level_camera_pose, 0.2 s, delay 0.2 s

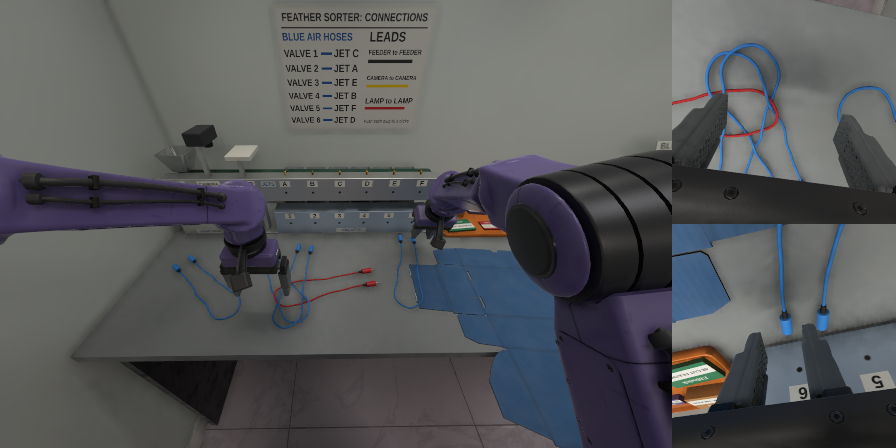R 255 433 508, 2 91 42, -100 0 4, 33. L -158 406 295, 0 100 0, -100 0 -1, 94. Base. Head 0 38. Camera 504, 0 62 79, 100 0 0
R564608377502591542400500504033 L460601324500600500400500499094 B500500500 E500500

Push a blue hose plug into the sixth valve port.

R564616384503592538400500509028
